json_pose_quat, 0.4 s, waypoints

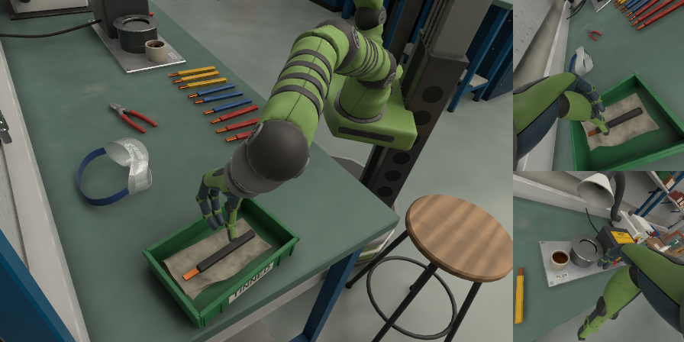R 681 34 216, 0 0 -100, 100 0 0, 118, tips 15 -28 141, 23 110 144, 6 110 144. L 344 890 91, -3 13 -99, -83 55 10, 27, tips 15 -20 147, 23 -62 144, 6 -62 143. Camera 251 1271 599, 9 -73 -68, -97 -20 9
{"right": {"position": [0.681, 0.034, 0.216], "rotation": [0.000, 0.707, 0.707, -0.002], "gripper": 0.118, "thumb": [0.015, -0.028, 0.141], "index": [0.023, 0.110, 0.144], "middle": [0.006, 0.110, 0.144]}, "left": {"position": [0.344, 0.890, 0.091], "rotation": [0.016, -0.470, 0.880, 0.064], "gripper": 0.027, "thumb": [0.015, -0.020, 0.147], "index": [0.023, -0.062, 0.144], "middle": [0.006, -0.062, 0.143]}}

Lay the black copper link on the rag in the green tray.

{"left": {"position": [0.328, 0.836, 0.155], "rotation": [0.012, -0.526, 0.848, 0.066], "gripper": 0.032, "thumb": [0.015, -0.016, 0.146], "index": [0.023, -0.066, 0.144], "middle": [0.006, -0.066, 0.143]}}
